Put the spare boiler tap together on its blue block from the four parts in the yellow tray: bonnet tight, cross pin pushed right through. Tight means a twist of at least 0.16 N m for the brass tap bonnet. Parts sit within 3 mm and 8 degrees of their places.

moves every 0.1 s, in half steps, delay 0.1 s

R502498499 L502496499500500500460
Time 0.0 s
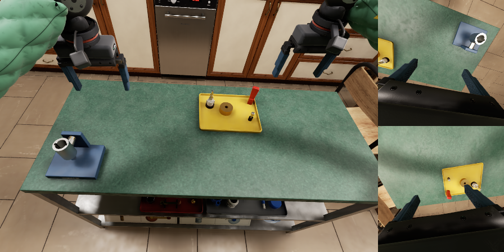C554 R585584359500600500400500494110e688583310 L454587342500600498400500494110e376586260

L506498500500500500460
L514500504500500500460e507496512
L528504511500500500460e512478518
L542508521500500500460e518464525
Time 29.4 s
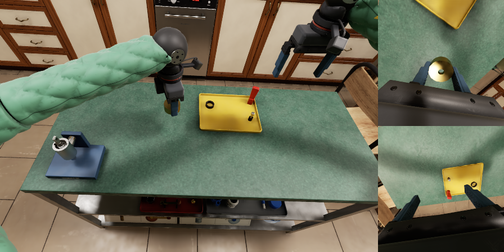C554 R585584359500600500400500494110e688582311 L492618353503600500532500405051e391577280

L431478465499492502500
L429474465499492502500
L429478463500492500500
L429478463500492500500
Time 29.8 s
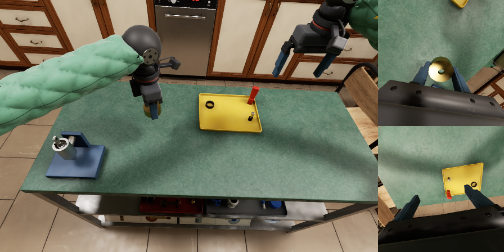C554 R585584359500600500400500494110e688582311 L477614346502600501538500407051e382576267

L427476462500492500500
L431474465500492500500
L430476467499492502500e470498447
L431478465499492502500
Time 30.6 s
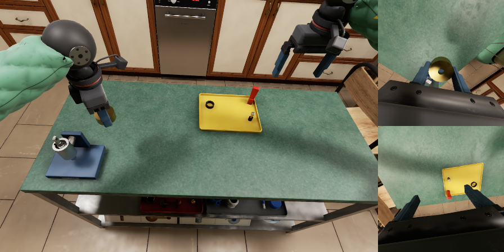C554 R585584359500600500400500494110e688583310 L449607333502600501548500412051e367578240

L431478465499492502500
L429480463499490502500
L432490461500490500500
L430496459500490500500
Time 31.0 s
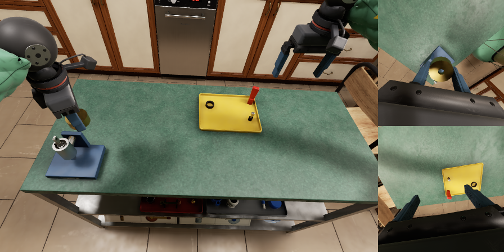C554 R585584359500600500400500494110e688583310 L434603326502600501553499415051e362580226

L437502463500492500500
L448502468500494500500
L463502476499494502500
L479498484
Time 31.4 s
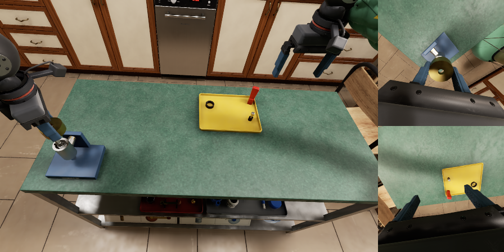C554 R585584359500600500400500494110e688583310 L423605320502600501557499418051e359583215

L491496494
L499496498
hold
hold
hold
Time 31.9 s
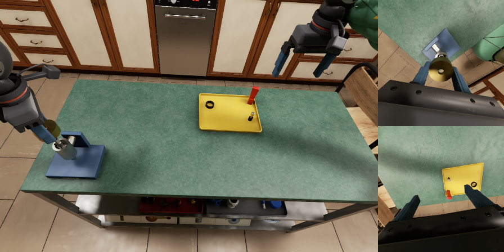C554 R585584359500600500400500494110e688583310 L421605319502600501558500418051e359583214

hold
L505494497
hold
hold
L502496499
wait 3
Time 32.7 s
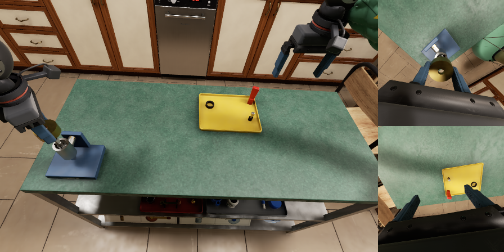C554 R585584359500600500400500494110e688583310 L422605319502600501558500418051e359583214

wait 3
L503498497
L503500497
L502506499
L502510499
L502514499
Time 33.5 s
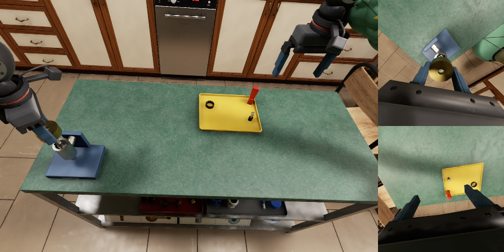C554 R585584359500600500400500494110e688583310 L422606319502600500558499418051e359584214

L502514499
L502514499
L502516499
L501516498
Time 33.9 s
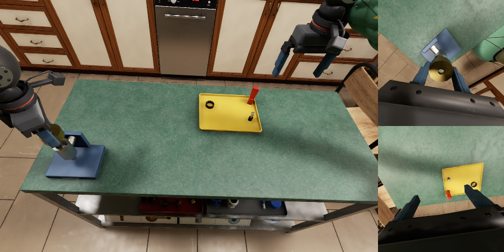C554 R585584359500600500400500494110e688583310 L422610319502600500558500418051e359585213

L501514496e500498500
L503512497
L502510499
L502508499
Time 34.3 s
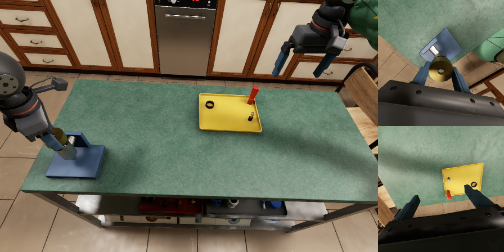C554 R585584359500600500400500494110e688583310 L422614319502600501558500418051e359585212

L501504498
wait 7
L502496499
hold
hold
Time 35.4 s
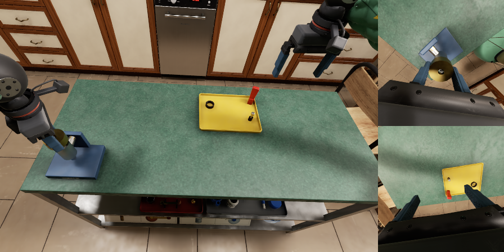C554 R585584359500600500400500494110e688583310 L422615319502600501558500418051e359585212

L502500499
L502502499
L502504499
L502506499
L503508497
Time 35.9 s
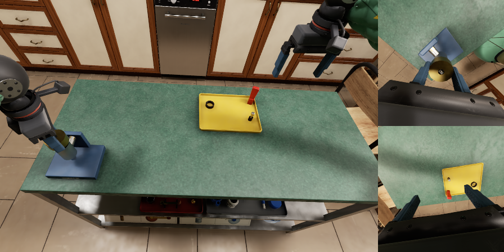C554 R585584359500600500400500494110e688583310 L422616319502600501558500418051e359585212

L503506497
L501506498
L501506498
L502504499
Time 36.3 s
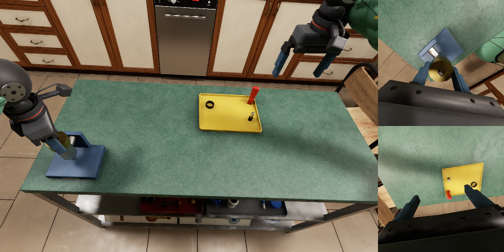C554 R585584359500600500400500494110e688583310 L422619319502600501558500418051e359586211

L502500499
L502498499
hold
hold
